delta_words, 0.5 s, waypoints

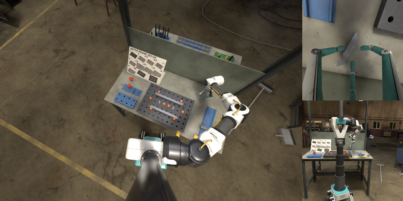R 545 1162 512, 0 100 1, -74 0 68, 60, tips 0 -36 199, 31 18 200, -32 18 199. Base. Camera 2041, -1 93 36, 100 1 0

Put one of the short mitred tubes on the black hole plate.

R right 1 down 33 near 2 tipaway 0 close 7t500505499i494496499m506496499 B500500500
